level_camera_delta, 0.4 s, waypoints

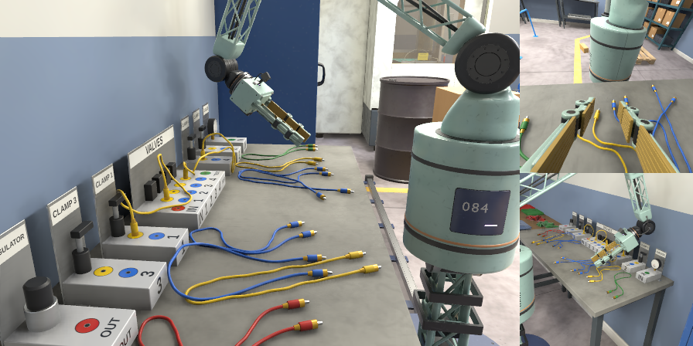R 120 301 1296, 73 60 -34, -40 -2 -91, 52. Camera 1249, 0 31 95, 100 1 0

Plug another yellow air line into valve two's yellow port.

R522535509497502487500
